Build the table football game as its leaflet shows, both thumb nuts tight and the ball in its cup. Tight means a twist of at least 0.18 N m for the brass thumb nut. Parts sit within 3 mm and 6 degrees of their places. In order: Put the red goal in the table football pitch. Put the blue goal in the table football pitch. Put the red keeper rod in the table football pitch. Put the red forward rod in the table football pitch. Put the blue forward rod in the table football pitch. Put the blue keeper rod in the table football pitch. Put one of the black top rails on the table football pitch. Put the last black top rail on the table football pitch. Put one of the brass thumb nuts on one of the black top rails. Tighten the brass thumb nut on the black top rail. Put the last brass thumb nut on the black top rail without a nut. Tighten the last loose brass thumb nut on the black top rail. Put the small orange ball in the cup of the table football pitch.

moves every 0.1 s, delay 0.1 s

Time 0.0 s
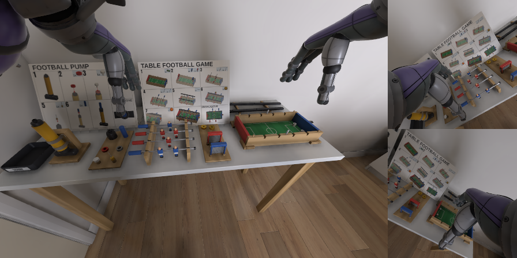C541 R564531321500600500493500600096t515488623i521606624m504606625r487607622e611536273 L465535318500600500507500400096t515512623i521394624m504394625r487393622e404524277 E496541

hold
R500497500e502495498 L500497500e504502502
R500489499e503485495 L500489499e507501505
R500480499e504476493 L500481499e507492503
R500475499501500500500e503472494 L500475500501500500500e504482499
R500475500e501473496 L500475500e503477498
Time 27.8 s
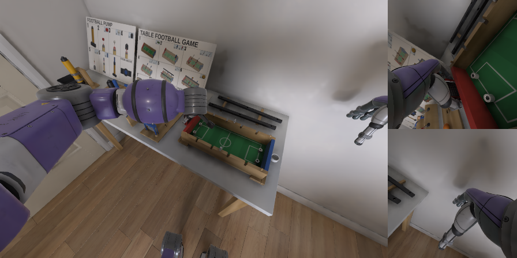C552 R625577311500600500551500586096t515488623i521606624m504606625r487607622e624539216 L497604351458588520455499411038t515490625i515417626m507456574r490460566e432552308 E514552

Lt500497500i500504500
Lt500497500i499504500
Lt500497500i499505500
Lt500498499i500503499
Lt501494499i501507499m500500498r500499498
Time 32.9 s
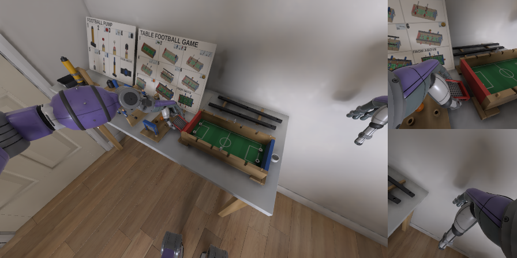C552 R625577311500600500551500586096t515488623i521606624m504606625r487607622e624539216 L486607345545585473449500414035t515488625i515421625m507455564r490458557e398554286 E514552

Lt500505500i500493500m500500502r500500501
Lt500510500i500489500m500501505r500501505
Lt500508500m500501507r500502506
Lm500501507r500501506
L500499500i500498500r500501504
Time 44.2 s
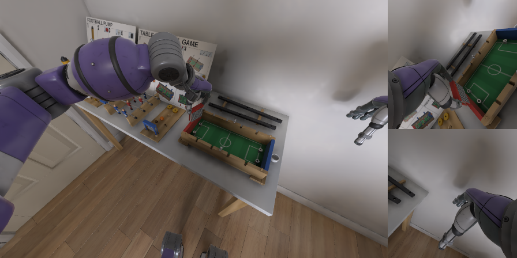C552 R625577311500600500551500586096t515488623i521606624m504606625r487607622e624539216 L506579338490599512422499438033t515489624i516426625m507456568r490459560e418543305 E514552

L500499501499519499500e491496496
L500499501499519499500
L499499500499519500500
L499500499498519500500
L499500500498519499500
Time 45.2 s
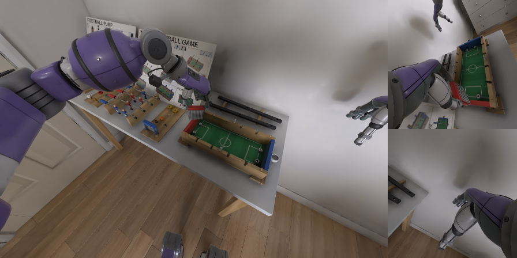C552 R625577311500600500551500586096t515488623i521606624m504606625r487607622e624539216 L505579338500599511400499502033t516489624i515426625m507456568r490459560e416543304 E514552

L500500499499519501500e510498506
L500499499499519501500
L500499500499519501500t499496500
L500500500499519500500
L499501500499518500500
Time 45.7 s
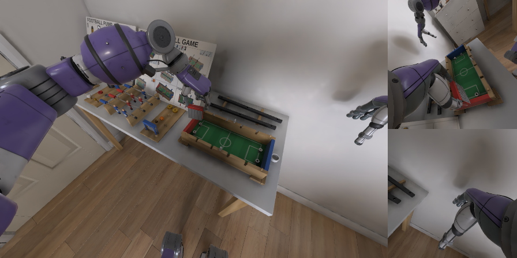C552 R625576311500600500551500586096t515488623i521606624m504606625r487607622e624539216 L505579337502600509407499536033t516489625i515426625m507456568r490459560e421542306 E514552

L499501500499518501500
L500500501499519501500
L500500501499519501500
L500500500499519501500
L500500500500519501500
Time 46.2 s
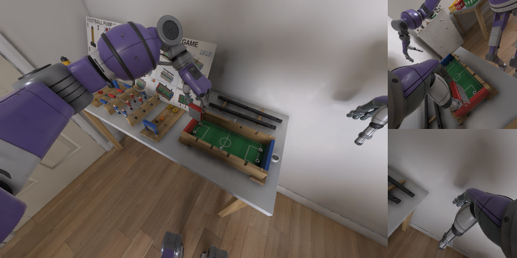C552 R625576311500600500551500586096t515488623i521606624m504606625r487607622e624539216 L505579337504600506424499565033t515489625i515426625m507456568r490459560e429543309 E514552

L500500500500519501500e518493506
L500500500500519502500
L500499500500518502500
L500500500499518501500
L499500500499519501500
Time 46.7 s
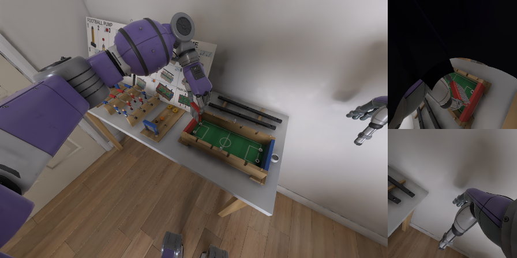C552 R625577311500600500551500586096t515488623i521606624m504606625r487607622e624539216 L505579337504600504451498587033t515489625i515426625m507456568r490459560e439541312 E514552

L500500499500519502500
L500500499500519502500e517493502
L500500500500519501500e516487503
L500499501500518501500
L500500500500518501500e515486502
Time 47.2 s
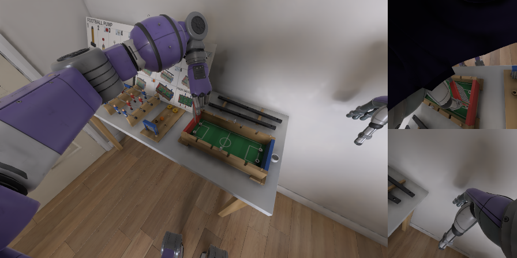C552 R625577311500600500551500586096t515488623i521606624m504606625r487607622e624539216 L505579337504600502484499599033t515489625i515426625m507456568r490459560e448537314 E514552

L500501499500519501500e514485501
L500500500501519502500e515485501
L501501500501519502500e514488499
L500502500501519501500e514489501
L500502500500519501500
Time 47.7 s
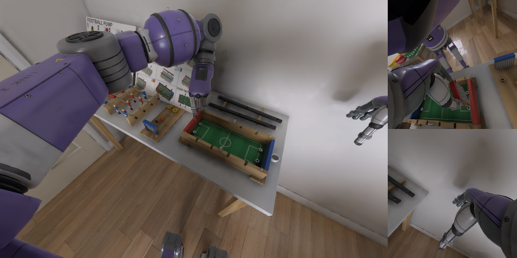C552 R625577311500600500551500586096t515488623i521606624m504606625r487607622e624540216 L505580337502600502518498598033t515489625i515426625m507456568r490459560e456531314 E514552

L500504500500519501500e512493499
L501504500501513501500e508492499
L500502500501506501500
hold
hold
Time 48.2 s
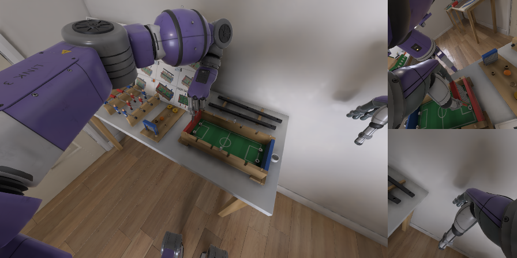C552 R625576311500600500551500586096t515488623i521606624m504606625r487607622e624539216 L505581337501600502540498591033t515489625i515426625m507456568r490459560e461527314 E514552

L500500500500501500500
L500504500500506500500
L501510499500510500500e505498499
L501518500500508500500e506499499
L501522502
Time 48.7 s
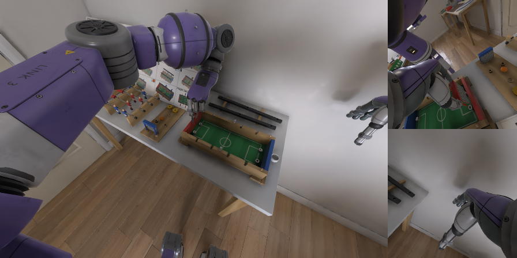C552 R625577311500600500551500586096t515488623i521606624m504606625r487607622e624540216 L505584337501600502549498587033t515489625i515426625m507456568r490459560e462527314 E514552

L501523501500501500500
L500520501
L499511500
L499504500
hold
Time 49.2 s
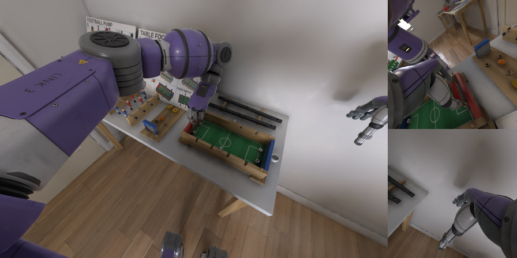C552 R625577311500600500551500586096t515488623i521606624m504606625r487607622e624539216 L505593337501600502550498586033t515489625i515426625m507456568r490459560e464531314 E514552

hold
L500499499499501499500
L499498498498501498500
L499499498498501498500
L500500499498501499500
hold
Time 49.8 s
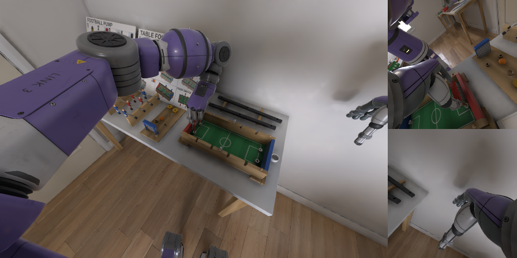C552 R625577311500600500551500586096t515488623i521606624m504606625r487607622e624539216 L504593337503600500551498586033t515489625i515426625m507456568r490459560e463531314 E514552

hold
hold
hold
L500501501499500499500
L500502501498500499500
L500504500498500499500
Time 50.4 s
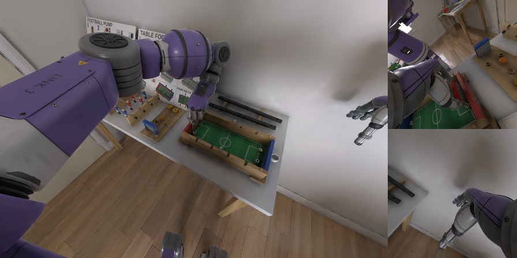C552 R625577311500600500551500586096t515488623i521606624m504606625r487607622e624539216 L505593337504600498552500586033t515489625i515426625m507456568r490459560e464532314 E514552

L500505500
L500506500
L501506500
L501505500
L501505500
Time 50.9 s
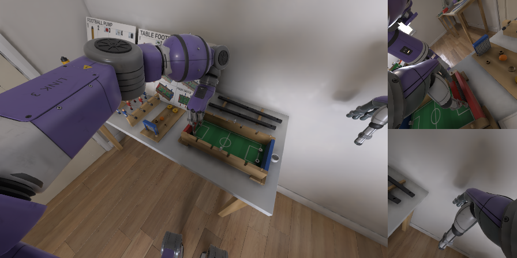C552 R625577311500600500551500586096t515488623i521606624m504606625r487607622e624539216 L505596337505600496552501586033t515489625i515426625m507456568r490459560e465534314 E514552

L500505499
L499505499
hold
hold
hold
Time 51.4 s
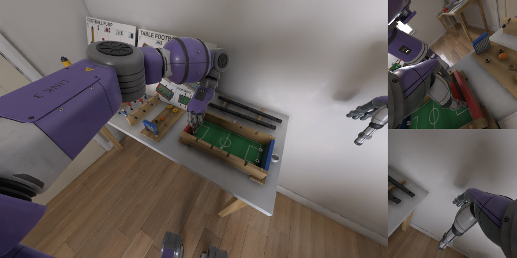C552 R625577311500600500551500586096t515488623i521606624m504606625r487607622e624539216 L505597337505600497552500586033t515490625i515427625m507456568r490459560e465535313 E514552

Lt499496500i500502500
Lt500499500i500501500
Lt500501500i500499500
Lt500501500i500499500
Lt500502500i500498500
Lt500502500i500497500
Lt500506500i500492500m500500501r500500501
Lt500510500i500485500m500500503r500501503
Lt500508500i500486500m500500505r500501504
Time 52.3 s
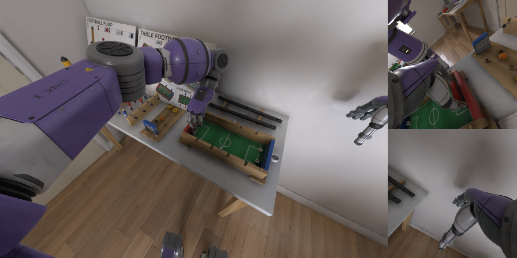C552 R625577311500600500551500586096t515488623i521606624m504606625r487607622e624539216 L505598337505600496552501586039t515493625i515422625m507456568r490459560e465535313 E514552

Lt500503500r500501504
L500498500t500498500m500500503r500500503
L499487501500499500500
L498476502500496500500e496485502
L495475501500490500500
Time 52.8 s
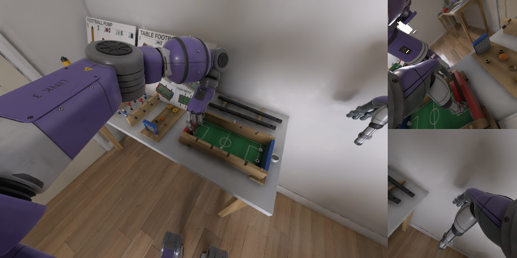C552 R625577311500600500551500586096t515488623i521606624m504606625r487607622e624539216 L505596337505600496551501586051t515499625i515409625m507457574r490460565e464534314 E514552

L492483500500484501500
L490490499500481500500
L490495499500481500500
L490497499500481500500
L490499499500481500500e477498500
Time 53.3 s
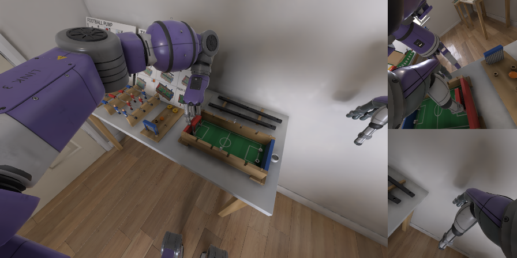C552 R625577311500600500551500586096t515488623i521606624m504606625r487607622e624539216 L501587337505600498527500596051t515498625i515409625m507457574r490460566e455530314 E514552

L489500499500480500500
L489500499499480500500
L489501499499481500500
L489501499500481500500
L490501499500481500500
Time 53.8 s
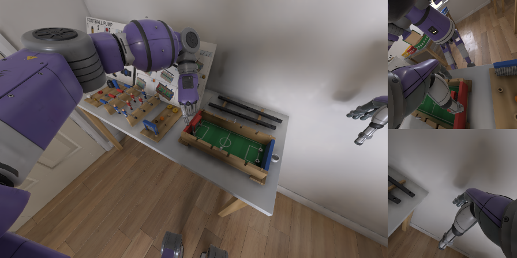C552 R625576311500600500551500586096t515488623i521606624m504606625r487607622e624539216 L495587336505600500491501600051t515498625i515409625m507457574r490460566e442530314 E514552

L490500499500481500500e475497494
L490500500500481500500
L490499500500480500500t500501500
L490500499499480500500t500496500i500504500m500500499r500500499
L490500499499481500500t500499500i500501500m500500501r500500501
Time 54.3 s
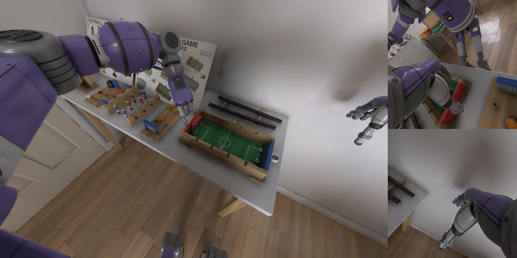C552 R625577311500600500551500586096t515488623i521606624m504606625r487607622e624539216 L490587336504600502457500590051t515499625i515409625m507457574r490460566e429529311 E514552

L491500500500481500500t500497500i500504500m499500500r500500499
L491500500500481500500t500501500i500499500m500500501r500500501e478495490
L490500499500481500500t500500499e479496490
L490500499500481500500t500499500i500499500e477497488
L490499499500481500500t500499500
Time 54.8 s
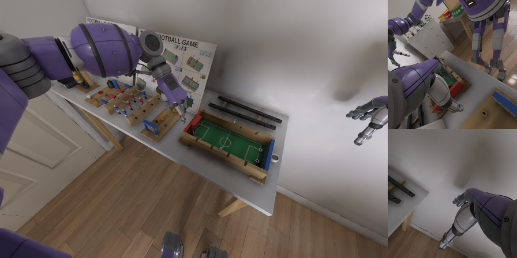C552 R625577311500600500551500586096t515488623i521606624m504606625r487607622e624539216 L485588336502600502429500570048t515497624i515411626m506457574r490460566e417529306 E514552

L490499499499481500500t500498500i500501500
L490498499499480500500t500495500i500504500m500500499r500500499
L489500499500480500500t500498500i500502500m499500500r499500500
L489500499500481500500t500497500i500503500m500500499r500500499
L490501499500481500500t500496500i500504500m500500498r500500498
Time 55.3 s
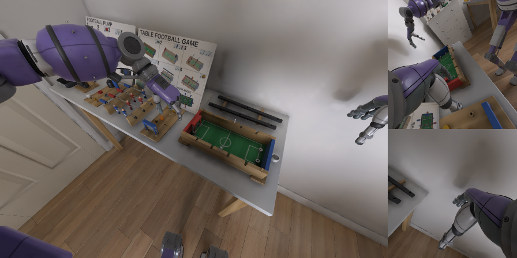C552 R625576311500600500551500586096t515488623i521606624m504606625r487607622e624539216 L479586335501600502409500540043t515493624i515413625m506457574r490460566e405527298 E514552

L490501499500481500500t500498500i500502500m500500501r501500500
L490500500500481500500t500496500i500504500m500500499r500500499e485496485
L490500500499481500500t500499500i500501500m500500501r500500501e485495485
L490500500499481500500t500496500i500504500m500500499r500500499e486496485
L490502499499481500500t500500501i500501500m500500501r500500501
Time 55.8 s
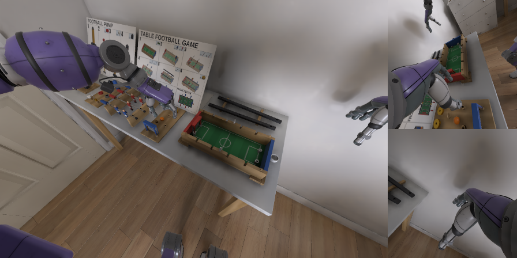C552 R625577311500600500551500586096t515488623i521606624m504606625r487607622e624539216 L474587335500600502400500507037t515489624i515417626m506457573r490460565e397527291 E514552

L491498500500481500500t500496500i500505500m500500499r500500499
L490501499500481500500t500499500i500502500m500500501r500500501
L490500499500481500500i500503500
L490501499500480500500t500496500i500505500m500500499r500500499
L490500499500480500500i500503500m500500501r500500501
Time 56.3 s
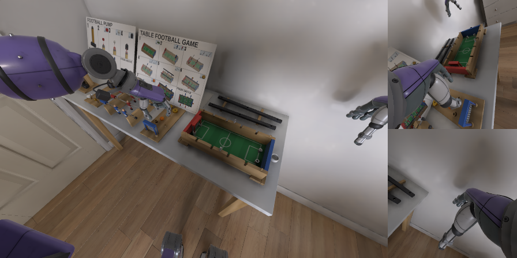C552 R625577311500600500551500586096t515488623i521606624m504606625r487607622e624539216 L469587335500600501404500472032t515486625i515421626m506457574r490460565e390527283 E514552

L490500499500481500500t500499500
L490500500500481500500t500496499i500505499m500500499r500500499
L490500500500481500500t500500499i500501500m500499500r500500501
L489501499499480500500t500496499i500504499m500500499r500500499
L490502499499481499500t500499500i500501500m500500501r500500501
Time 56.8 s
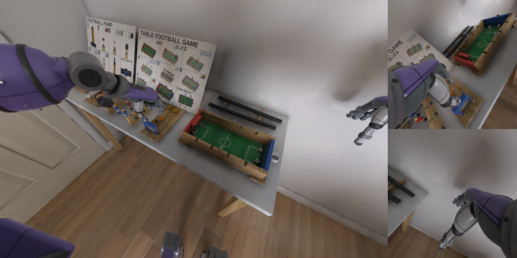C552 R625577311500600500551500586096t515488623i521606624m504606625r487607622e624539216 L464587335499600501420500440025t515482624i515427625m506456573r490460565e386528276 E514552

L490502500500481499500t500496501i500503500
L490503500500482500500
L491504499500484500500t500496500i500503500
L494507499500488500500
L496508499500492500500t500496499i500504499m500500498r500500498
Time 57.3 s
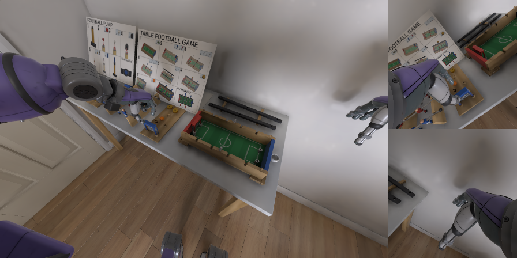C552 R625577311500600500551500586096t515488623i521606624m504606625r487607622e624539216 L458589334500600500444500417020t515478625i516429625m506457574r490460566e383529272 E514552

L498505500t500499500i499500500m500500501r500500501
L499502500t500497500i500502500m500500499r500500499
Lt500500501i500499501m500500501r500500501
Lt500497500i500503500r500500499
L500501500t500501500i500499500m500500501r500500501
L501508499500499500500
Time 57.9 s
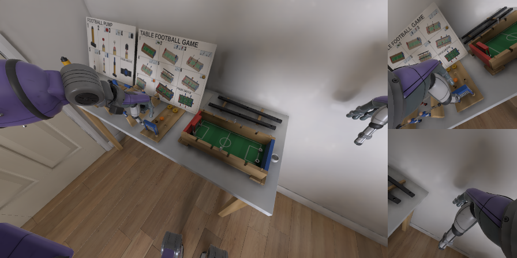C552 R625577311500600500551500586096t515488623i521606624m504606625r487607622e624539216 L457591334500600500450500414015t515475624i515431625m506457573r490460565e383529272 E514552

L502515498
L502516499
L500512500
L500507501
hold
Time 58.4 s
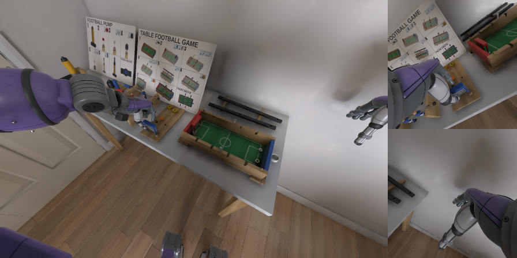C552 R625577311500600500551500586096t515488623i521606624m504606625r487607622e624539216 L458597334500600500450500413017t515475624i515431625m506457574r490460566e384530273 E514552

hold
Lt500498500i500502500
Lt500495500i500504500
hold
Lt500496500i500504500
Lt500496500i500504500
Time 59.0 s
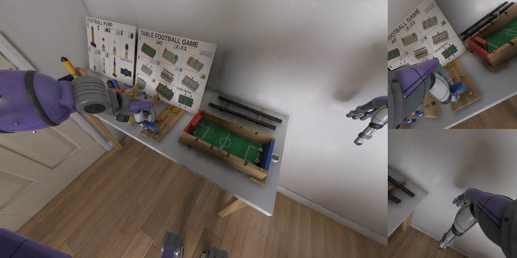C552 R625577311500600500551500586096t515488623i521606624m504606625r487607622e624539216 L458598334500600500450500413011t515471624i516434625m506457574r490460566e384530273 E514552

Li500504500
Lt500497500i500504500
Lt499496500i500504500
Li500504500
Lt499500500i500501500
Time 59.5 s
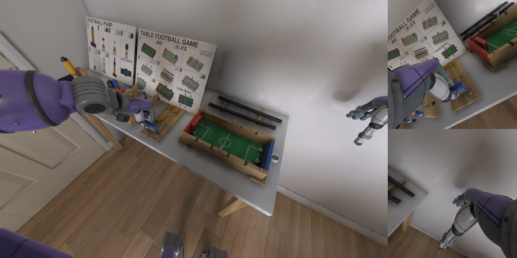C552 R625577311500600500551500586096t515488623i521606624m504606625r487607622e624539216 L458597334500600500450500413004t515467624i516439626m506457574r490460566e384530273 E514552

Lt501496498i501505498m500500499r500500499
Lt501491497i501509497m500500497r500500497
Lt502488496i502510496
Lt501489497m500500497r500500497
Lm500500497r500500497
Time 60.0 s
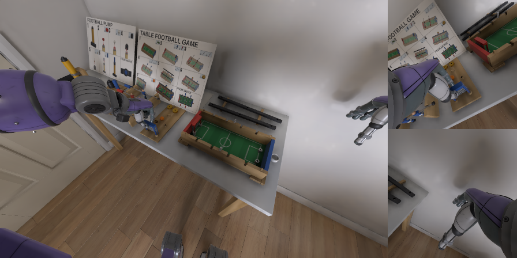C552 R625577311500600500551500586096t515488623i521606624m504606625r487607622e624539216 L458597334500600500450500413002t515466624i516441625m507457572r490460563e384530273 E514552

L500496499m500500497
L501492499i501510497m500500497r500500497
L501488500
L500486501m500500497r500499497
L500486501
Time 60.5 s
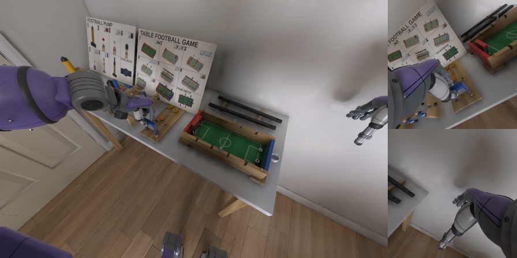C552 R625577311500600500551500586096t515488623i521606624m504606625r487607622e624539216 L458594334500600500450500413002t515466624i516440625m507456568r490460559e384530273 E514552

L501487500
L501492500m500500497r500499498
hold
hold
Lm500499499r500499499
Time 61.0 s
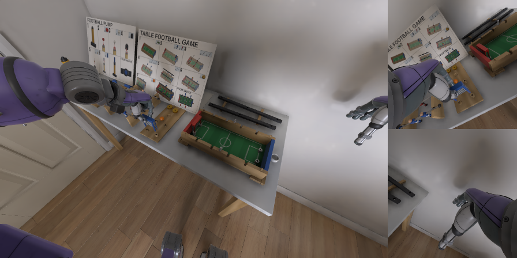C552 R625577311500600500551500586096t515488623i521606624m504606625r487607622e624539216 L458590334500600500450500413002t515466624i516440625m507456563r490458556e384529272 E514552

L500498500
L500486501e499494500
L503474501500502500500
L518474496500508500500
L535480490500515500500
L544489487500518501500e515491527
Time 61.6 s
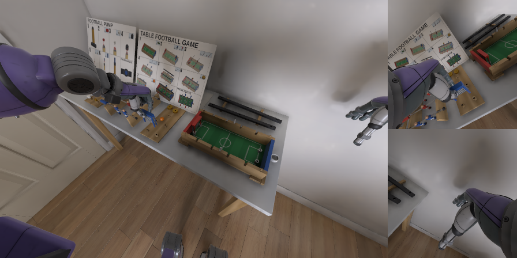C552 R625577311500600500551500586096t515488623i521606624m504606625r487607622e624540216 L461582334500600500446500416003t515466624i516440625m507455563r490457556e384527273 E514552

L546496487500519500500e519491530
L546500487500520500500e521492530
L545500487500520499500e524494529
L546498487500520499500e528492528
L547498487500519499500
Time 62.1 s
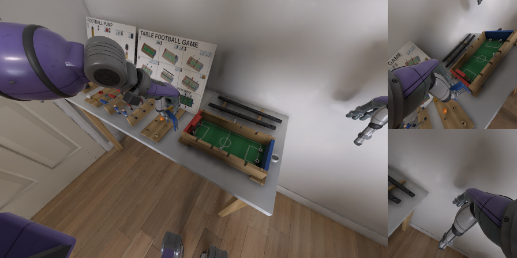C552 R625577311500600500551500586096t515488623i521606624m504606625r487607622e624539216 L485579327500600501421500439003t515466624i516440625m507455563r490457556e395523288 E514552

L548499486500519500500
L547500487500519500500
L547501486500520499500e537497526
L546501486500520499500e539496524
L545500486500519499500e542497521
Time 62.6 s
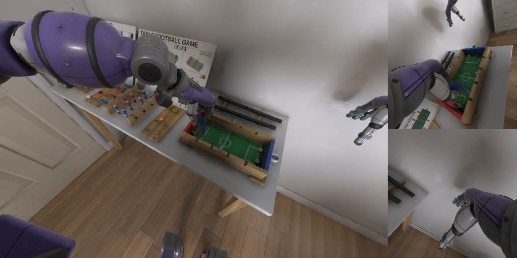C552 R625577311500600500551500586096t515488623i521606624m504606625r487607622e624539216 L510578319500600500404500471003t515466624i516440625m507455563r490457556e413520303 E514552

L547499486500520499500t502490497
L546499487500520500500
L546500487500519500500
L546500487500519499500
L546500486500520499500e549510508
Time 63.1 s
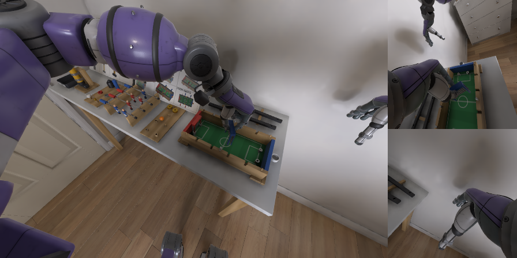C552 R625576311500600500551500586096t515488623i521606624m504606625r487607622e624539216 L534578312500600500400500506003t516466624i516441625m507455563r490457556e436520312 E514552

L545502486500519499500e548508504
L546503486500519499500
L542507489500518499500
L534514491500515500500
L521522495500509499500
